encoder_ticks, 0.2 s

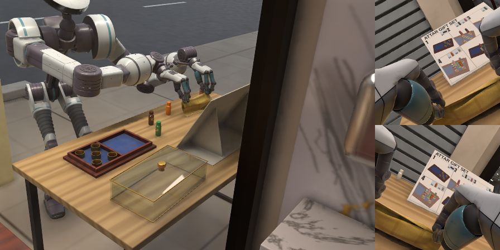R joints 118 -14 -94 100 19 -99 100, 595 429 73, 43 15 -89, 88 14 45, 0, tips 19 52 151, 26 67 154, 6 65 153. L joints 17 41 49 128 55 -66 6, 565 588 80, 46 0 -89, -88 -15 -46, 0, tips 22 -48 153, 31 -65 155, 6 -60 152. Torso joints 282. Camera 2057 -652 803, -72 54 -43, 57 82 7
3395,1886,982,3181,2263,917,3185,0,19,52,151,26,67,154,6,65,153,2247,2510,2600,3509,2677,1298,2121,0,22,-48,153,31,-65,155,6,-60,152,282

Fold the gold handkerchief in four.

3386,1893,977,3197,2253,923,3182,0,25,80,138,29,45,144,7,57,149,2235,2492,2609,3528,2658,1293,2132,1,26,-84,137,28,-37,142,7,-54,148,281
